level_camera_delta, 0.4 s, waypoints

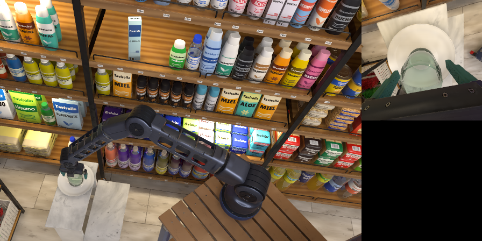R -355 1801 781, 0 100 0, 99 0 -10, 110. Camera 2377, 11 83 55, 99 -13 0

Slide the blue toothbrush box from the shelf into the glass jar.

R521335506511498500500
